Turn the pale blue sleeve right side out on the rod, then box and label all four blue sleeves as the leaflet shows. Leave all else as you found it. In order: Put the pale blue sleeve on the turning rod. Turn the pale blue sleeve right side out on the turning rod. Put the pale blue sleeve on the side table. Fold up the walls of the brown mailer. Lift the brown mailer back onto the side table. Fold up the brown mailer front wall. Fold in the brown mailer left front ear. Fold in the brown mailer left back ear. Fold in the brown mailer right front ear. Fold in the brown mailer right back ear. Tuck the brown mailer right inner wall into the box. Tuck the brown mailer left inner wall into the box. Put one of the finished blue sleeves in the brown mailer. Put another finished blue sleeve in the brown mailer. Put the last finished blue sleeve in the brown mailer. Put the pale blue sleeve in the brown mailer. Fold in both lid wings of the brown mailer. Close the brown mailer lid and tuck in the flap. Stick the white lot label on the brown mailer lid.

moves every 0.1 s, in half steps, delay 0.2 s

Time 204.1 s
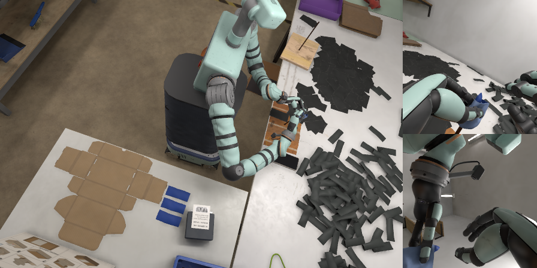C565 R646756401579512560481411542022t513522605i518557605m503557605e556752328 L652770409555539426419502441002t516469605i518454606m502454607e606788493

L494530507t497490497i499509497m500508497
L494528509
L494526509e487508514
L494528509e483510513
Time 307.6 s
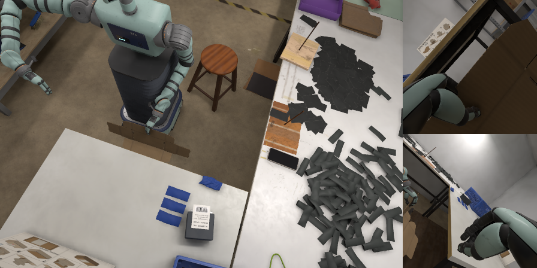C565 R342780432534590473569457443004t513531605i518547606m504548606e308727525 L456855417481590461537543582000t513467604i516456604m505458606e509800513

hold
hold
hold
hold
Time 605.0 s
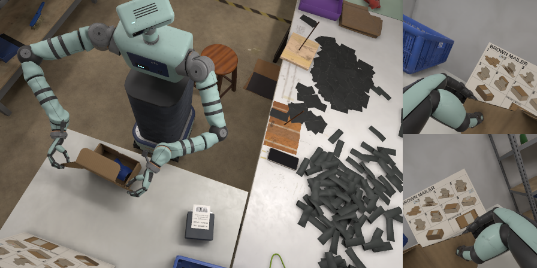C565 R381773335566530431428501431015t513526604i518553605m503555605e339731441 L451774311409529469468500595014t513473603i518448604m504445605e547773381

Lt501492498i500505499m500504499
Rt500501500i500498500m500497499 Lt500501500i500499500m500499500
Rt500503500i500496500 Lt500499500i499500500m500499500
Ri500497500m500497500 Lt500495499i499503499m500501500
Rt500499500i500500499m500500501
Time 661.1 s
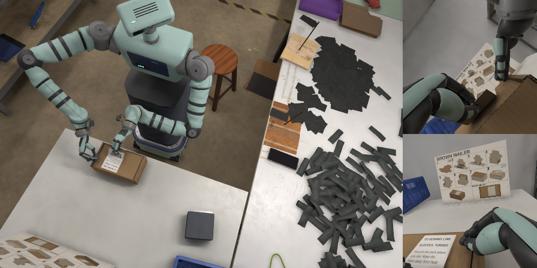C565 R409789347572556458450500413000t510542602i517538603m503541603e346724429 L429789356479570432524571566000t513463604i517454604m504454604e516788389

L498490489531500490500t500499500i500499500m500499500
L498494491532500493500t500501500i500499500m500499500
L497494493532498493500t500503500i500498500m500498500
L497494493531498490500t500510500i500494500m500495500e466496507
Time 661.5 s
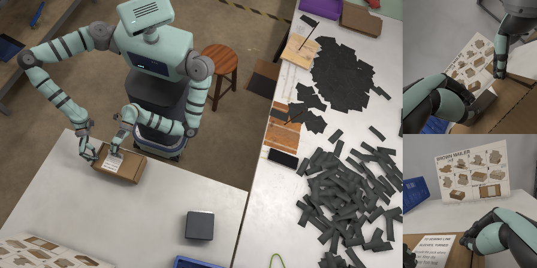C565 R409789347572556458450500413000t510542602i517538603m503541603e346724429 L429787354484586451528551581000t513464604i518452604m504452604e511788391

L496496491531498490500i500497501m500498501
L498500491531498490500t500512500i500495501m500496501e466488495
L498502491531500490500t500510500m499497501e472482486
L498502491532498493500t500509500m499497500e475478484
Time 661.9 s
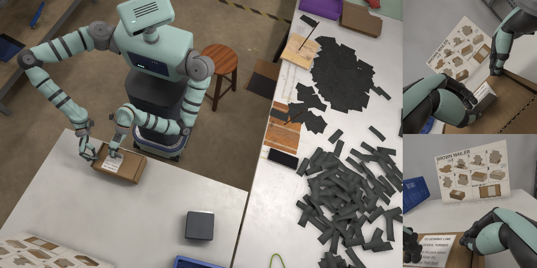C565 R409789347572556458450500413000t510542602i517538603m503541603e346724429 L428788353491596473530528591011t512472604i518448605m504449605e503787392

R502508502 L499502494532498493500t500506500i500498500m499497500e477476483
L501502496531500490500m500498500e479476481
R501506504 L499502496529500490500t500502500e479476483
L500500498517498495500t500500501
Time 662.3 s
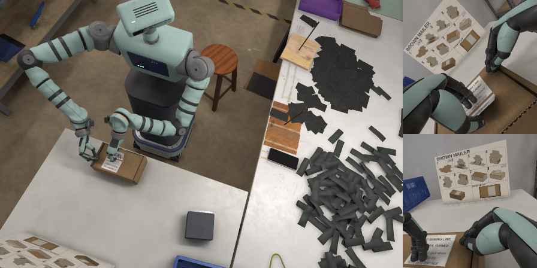C565 R409789347572556458450500413000t510542602i517538603m503541603e346724429 L428789352498600497530503595024t513481604i518445605m503445605e498782388

hold
L502498500500500500500t500497500
Lt500496500
L500498498t500495500
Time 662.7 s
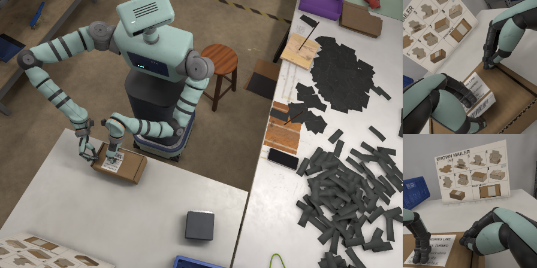C565 R409789347572556458450500413000t510542602i517538603m503541603e346724429 L428790352501600508529492595026t513483605i518444605m504444605e496781388

L499498496t500494500e505490487
L499498494e508486481
R502506502 L502498492t501493499e510486482
L502500492t501493499e510486482
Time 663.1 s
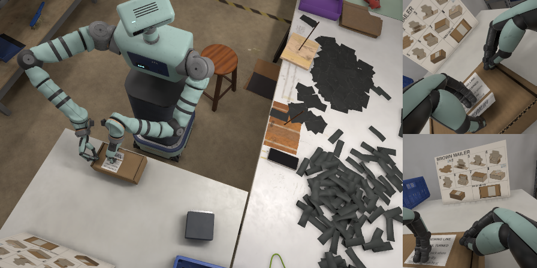C565 R409789347572556458450500413000t510542602i517538603m503541603e346724429 L428789352502600508530492595025t512482605i518444605m504444605e497779386

L502502492t501493499
R502508502 Lt500493499
hold
hold
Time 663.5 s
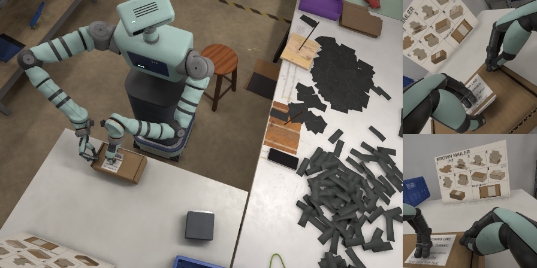C565 R409789347572556458450500413000t510542602i517538603m503541603e346724429 L428789351501600508529492595022t513479604i518444605m504444605e498777384

L504500509t499503500i500494500m500494500e506502499
L508500520t499502500i500497500m500496500e509504498
R501506504 L510498522t499509500i500492500m500492500e511502498
L508498518t499505500i500499500m500499500e509498496
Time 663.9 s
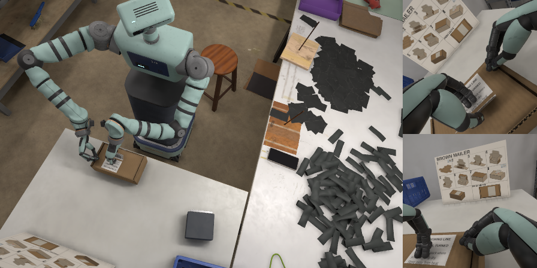C565 R409789347572556458450500413000t510542602i517538603m503541603e346724429 L428789352502600508530492595023t513477604i518441605m504441605e499778384

R502504502 L506500518t499513500i500494500m500493500e509496494
L505500515t499508500i500499500m500499500e508496491
R502506502 L506498511t500512500i500494500m500494500e508494491
L506498511t500516499i500490500m500490500e508494493
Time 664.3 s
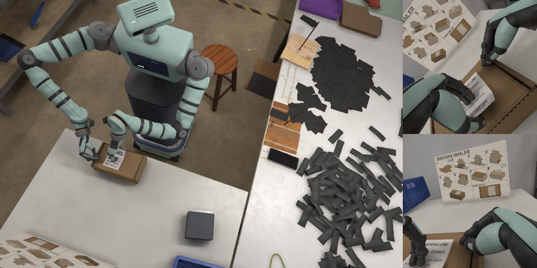C565 R409789347572556458450500413000t510542602i517538603m503541603e346724429 L429789356501600507529492595037t512485604i518436605m504435605e501778383

Lt501520498i500486500m500486500
Lt500511500m500489500
Lt500501501m500495500
Lt500496501
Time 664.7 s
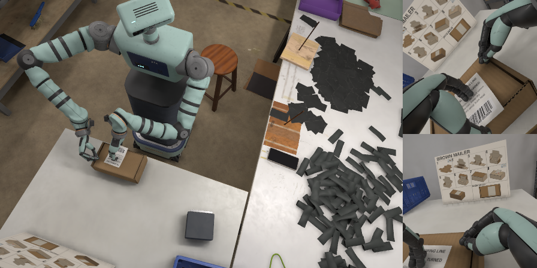C565 R409789348572556458450500413000t510542602i517538603m503541603e346724429 L430789358501600508529492595062t513501604i518426606m503426605e502777382

Lt500496501
hold
L503496503496502501500t500496500i500503500m500503500
L506494511483502505500i500502500m500501500
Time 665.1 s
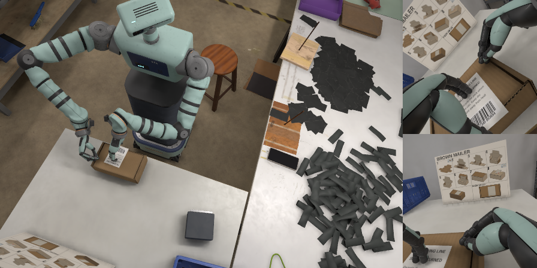C565 R409789348572556458450500413000t511542602i517538603m503541603e346724429 L430789358502600508529492595068t512501605i518421605m503421605e502777382

L508492518472502508500t500501500i500501500
L508492522467502511500t500497500i500505500m500505500
L508494522467502511500t500496500
L506498520467502511500t500496500i500505500m500505500
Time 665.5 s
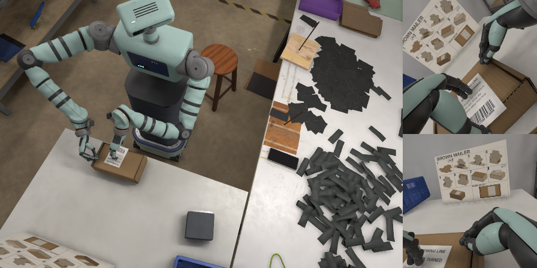C565 R409789348572556458450500413000t511542602i517538603m503541603e346724429 L431788360497600492531508595064t512499605i518423605m503422605e507780383

L506502518465502511500t500494500i500505500m500505500
L506504518465502511500t500496500i500505500m500505500e529496490
L507508516467500511500t500493500i500505500m500505500e525494489
L506510511467500511500t500491500i500505500m500505500
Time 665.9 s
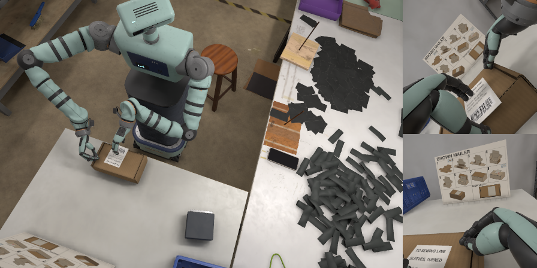C565 R409789348572556458450500413000t511542602i517538603m503541603e346724429 L432788363488594467530535588051t513493605i518430605m504429605e513780382

L504510509467500511500t500489500i500508500m500508500
L502510509469500512500t500490500i500505500m500505500
L501510506473500511500t500496500i500505500m500505500
L500508498480500506500i500502500
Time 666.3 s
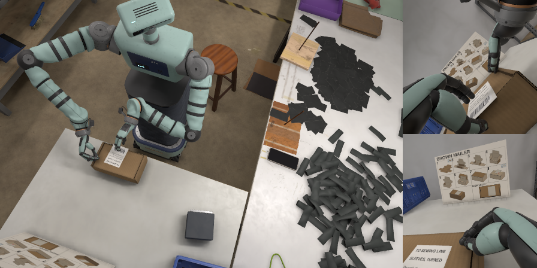C565 R409789348572556458450500413000t511542602i517538603m503541603e346724429 L433790365480581444526559576033t513483605i518438605m504437605e516780381

L500504492489500504500t500496499i500504500
L498500489t500498500m500503500
L498498489t500496499i500503499m500502499
Lt500501500i500501500m500501500e498488489
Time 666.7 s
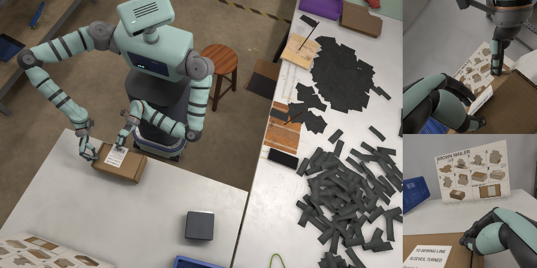C565 R409789348572556458450500413000t511542602i517538603m503541603e346724429 L432792364477572434523570568025t513479604i518442605m504441605e517780381

Lt500501500m500501500
hold
hold
L498498500
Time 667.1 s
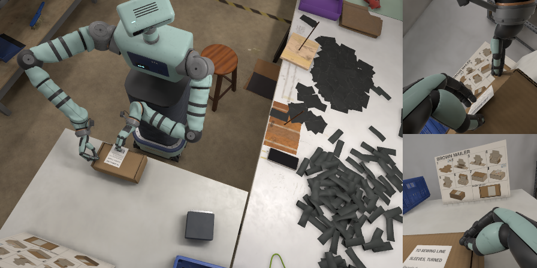C565 R409789348572556458450500413000t511542602i517538603m503541603e346724429 L432792363477572434523570568023t513479604i518443605m504443605e516778380

L496496499
L498492498
L500490498
L500486498t500499500
L500484498498500500500
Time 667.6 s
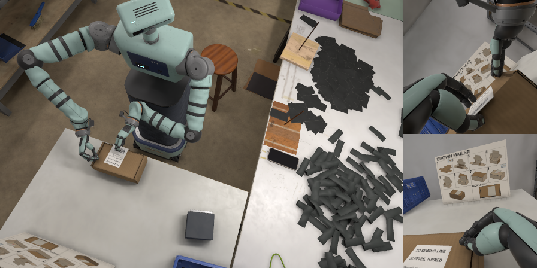C565 R409789348572556458450500413000t511542602i517538603m503541603e346724429 L432791362477572435523569568023t513479604i518443605m504443605e516778379

L499484496
L497484495t500498500
Lt500497500
hold
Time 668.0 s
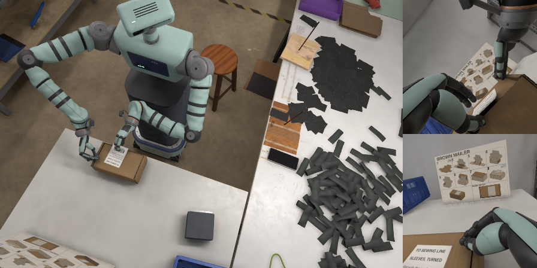C565 R409789347572556458450500413000t511542602i517538603m503541603e346724429 L431788362477572434523570568024t512480605i518443605m504443605e515777379

hold
L499494496t501496499
L499490494i500503500m500502500
L501492496t501495499i500502500m500501500
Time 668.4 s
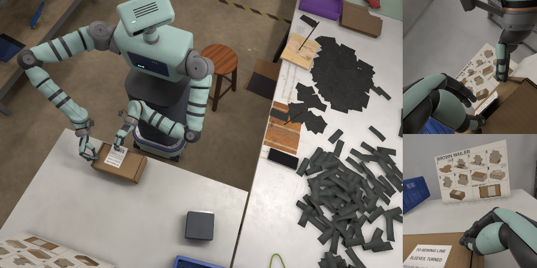C565 R409789347572556458450500413000t510542602i517538603m503541603e346724429 L431787362477572434523570568024t512480605i518443605m504443605e515777379

Lt500493499i500504499m500502500
L502496500t500499500i500501500
Lt500499500i500502500
Lt500495499i500505499m500503499
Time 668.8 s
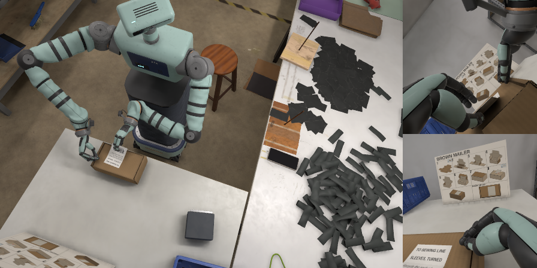C565 R409789347572556458450500413000t511542602i517538603m503541603e346724429 L431786361477572434523570568017t513475604i518446605m504444605e515777378

Lt500498500i500502500m500504500
L502500502t500498501i500502501m500504501
Lt500499501i500503501m500504501
L501502504t500497501i500505500m500505500
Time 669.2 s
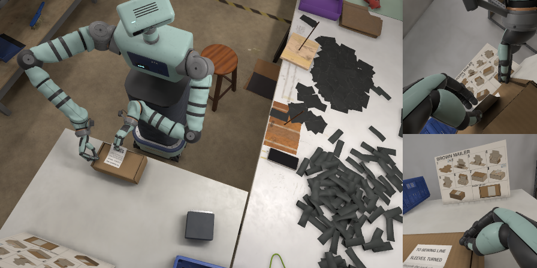C565 R409789347572556458450500413000t511542602i517538603m503541603e346724429 L431786361477571434523570568010t513471604i518450605m504448605e516777378

L501502506t500496500i500507500m500506500
L501500504t500495500i500506500m500506500
Lt500494500m500505500
L502498500t500498499i500504499m500501499
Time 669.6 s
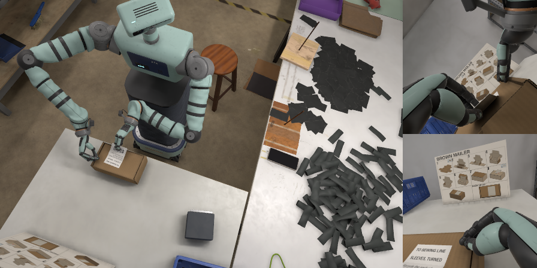C565 R409789347572556458450500413000t511542602i517538603m503541603e346724429 L431787362477572434523570568002t513468605i518454606m504454606e515777379

Lt500494497i500506498m500502498
Lt501489495i499509496m500503497
Lt501487495i499510496m500504498
hold
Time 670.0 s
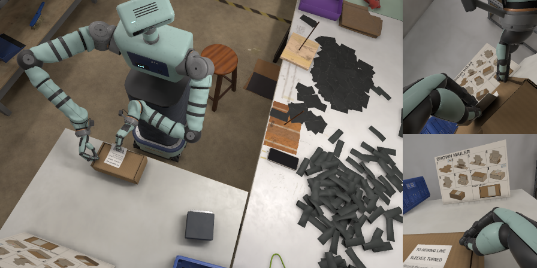C565 R409789347572556458450500413000t511542602i517538603m503541603e346724429 L431787362477571434523570568000t513467604i518457606m504456605e516777379

hold
L500486498496500501500
L497476493493500503500
L498474491491500504500
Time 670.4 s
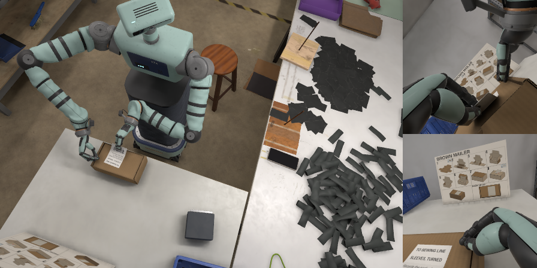C565 R409789347572556458450500413000t511542602i517538603m503541603e346724429 L431787362477571434523570568000t513466604i519458606m503457605e516777379

L499476494491502504500e499482485
L497476493491502504500
L498474491491500504500
L500474492491498502500
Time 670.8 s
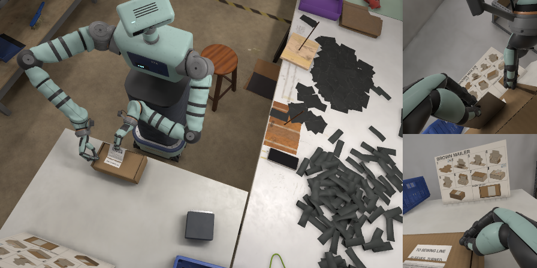C565 R409789348572556459450500413000t511542602i517538603m503540603e346724429 L430782359474566429522575562000t514466604i519458606m503457605e515774376

L500476492491498502500
L498476489493498503500
L498476489496496501500
L498474491496494501500
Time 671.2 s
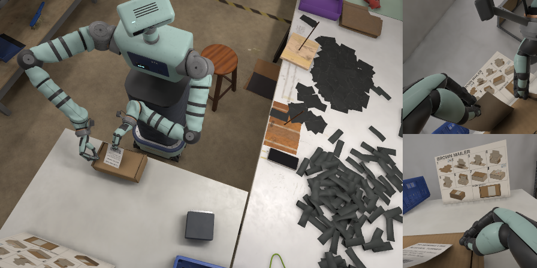C565 R409789348572556459450500413000t511542602i517538603m503541603e346724429 L430777357474561425519579558000t513466604i519458606m503457605e514772375

L495476493496496501500e489490496
L497484495e493488494
Le497494497
hold
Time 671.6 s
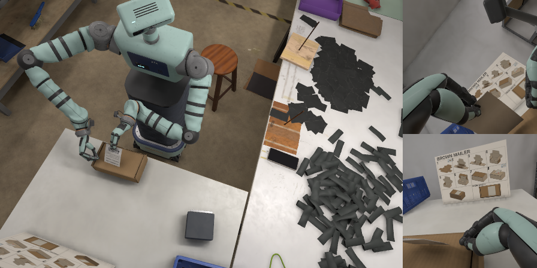C565 R409789348572556459450500413000t511542602i517538603m503541603e346724429 L429772355476558423517581556000t513466604i519458606m503457605e512771375

hold
Li498510495
hold
L500498498
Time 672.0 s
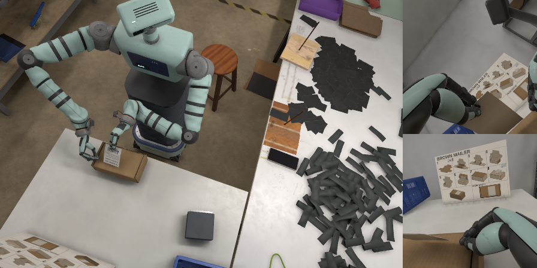C565 R409789348572556459450500413000t511542602i517538603m503541603e346724429 L429771355476558423517581556000t513466604i519458605m503457605e512771375

hold
R500508500
hold
R502506502
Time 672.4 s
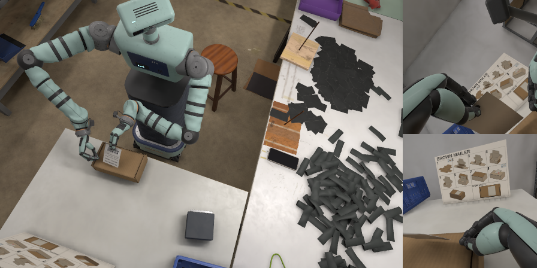C565 R409789348572556459450500413000t511542602i517538603m503540603e346724429 L429771355476558423517581556000t513466604i518458605m503457605e512771374

L500500498500498500500
L497506493500494500500
L494510489500490500500
L495512487500488500500
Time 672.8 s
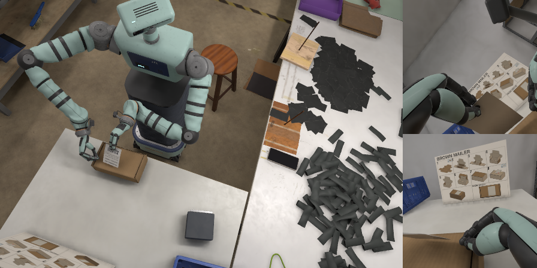C565 R409789348572556459450500413000t511542602i517538603m503540603e346724429 L429772354477558422516581556000t513466604i518458605m503457605e511772375

L496514491500490500500
L500512498
L505512505502500500500
L506516509
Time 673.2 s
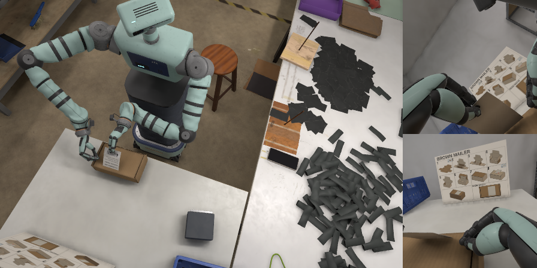C565 R409789348572556458450500413000t511542602i517538603m503540603e346724429 L428775352483558421512581557000t513466604i518458605m503456605e509774377

L505516513504500499500
L505518515507500497500e501508506
L505518515507500497500
L503518513506500499500
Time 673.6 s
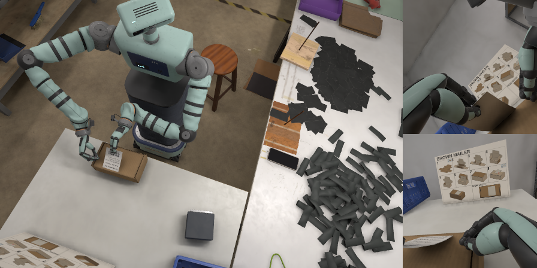C565 R409789348572556458450500413000t511542602i517538603m503541603e346724429 L429779354483561422513580559000t513466604i518458605m503456605e510776379

L503518513507500497500
L502520509509500498500
L501520506509500498500
L501518506509500498500
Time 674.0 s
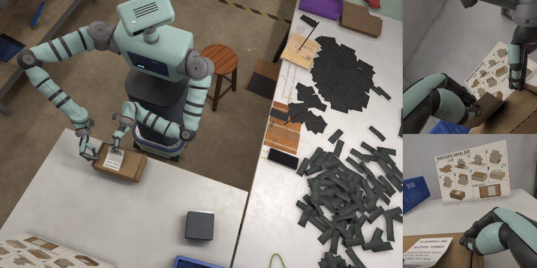C565 R409789348572556458450500413000t511542602i517538603m503540603e346724429 L430784357484565426514576563000t513466604i518458605m503456605e510779381

L501516506509500498500
L501510504506500499500
hold
L500498502
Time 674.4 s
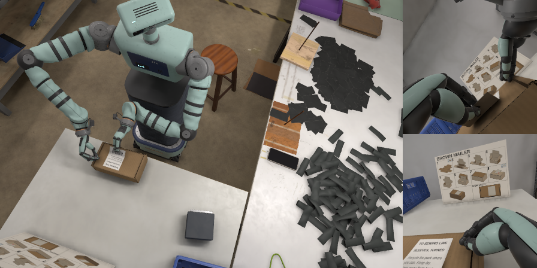C565 R409789348572556458450500413000t511542602i517538603m503540603e346724429 L430788358485569429515572567000t513466604i518458605m503457605e510781383

hold
R500496500500500500500
R500492502 Lt503488495
R504486501
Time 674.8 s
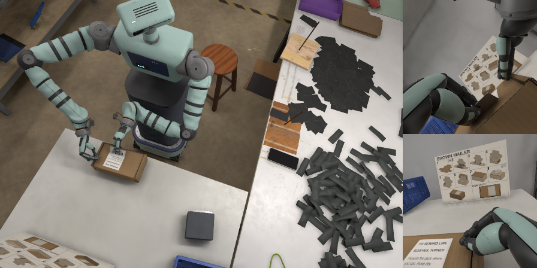C565 R409789348572556458450500413000t511542602i517538603m503540603e346724429 L430788359485570430515572568000t513466604i518458605m503457605e510781383

R519482496
R535486487
R552494478
R557502473
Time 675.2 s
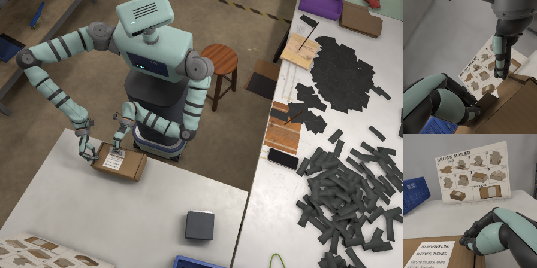C565 R411786347572556459450500413000t510543601i517538603m502541603e348722427 L429788359485570430515571568000t513466604i518458605m503457605e510781383

R541508480
R521510490
R509506498
hold
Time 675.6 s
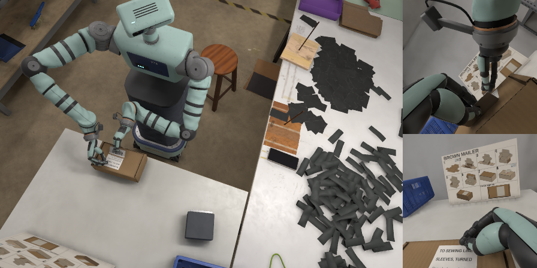C565 R420788342572556459450500413000t510543601i517538603m502541603e354724419 L430788359485570430515571568000t513466604i518458605m503457605e510781383

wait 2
R502500502
R502502502
R502504502
hold
R502504502
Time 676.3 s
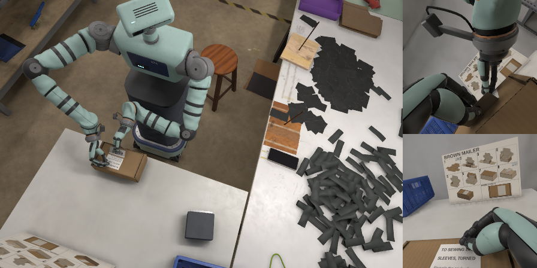C565 R421788341572556458450500413000t510543601i517538603m502541603e354724419 L430788359485570430515572568000t513466604i518458605m503457605e510781383

R502506502
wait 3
L500494500t501491497i499507497m500502499
L500490498t500497499i500502499m500501500
L502490500t500501500i500499500m500499500
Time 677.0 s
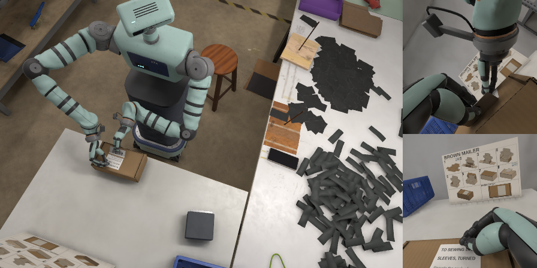C565 R421789341572556458450499413000t511543602i517538603m503541603e354724419 L430788359485570430515572568000t513466604i518458605m503457605e510781383

L503490505502500498500
L505488507504500499500i500499500m500499500
R502504502 L506486509504500499500
L508486510506500499500t499501499i500496500m500496500
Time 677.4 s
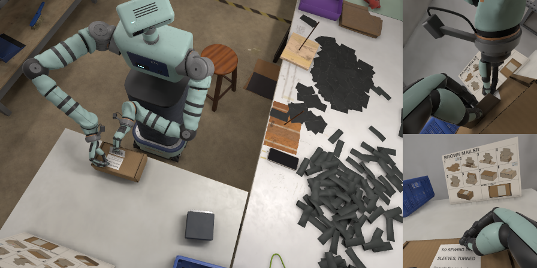C565 R421789341572556458450500413000t511543602i517538603m503540603e354724419 L430787359485571431516570570001t514470605i518457605m503456605e510781383

L508488512507500497500t499499499i500496500
L510490512509500498500t498505498i500490500m500492500
L510490510511500498500t498500498i500496500m500497500
R502504500 L510490510511500496500t497506498i500492500m500493500
